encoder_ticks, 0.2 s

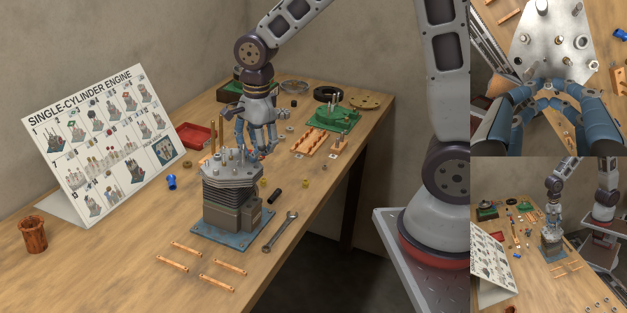R joints 29 13 123 -1 44 29, 653 -212 187, -1 -1 -100, 54 -84 0, 9, tips 19 -13 146, 18 12 145, -18 7 144, -18 -7 144. Torso joints 399. Base. Camera 755 753 761, -5 -85 -52, -100 6 0
2383,2199,3447,2032,2550,2375,9,19,-13,146,18,12,145,-18,7,144,-18,-7,144,399,0,0,2048

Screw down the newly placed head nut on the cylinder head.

2380,2187,3464,2046,2540,2706,0,19,-1,141,18,-4,138,-18,-5,138,-18,5,138,399,0,0,2048
